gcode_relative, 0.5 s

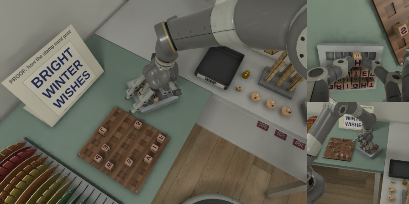R 654 15 53, 1 11 -99, 9 99 11, 12, tips 0 -20 175, 30 103 173, 0 16 177, -30 94 176. Camera 310 263 749, 40 -28 -87, -51 -86 5

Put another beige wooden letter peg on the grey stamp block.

G91 G1 X-0.3 Y-0.7 Z-5.5 A0.0 B0.0 C0.0 S0.0
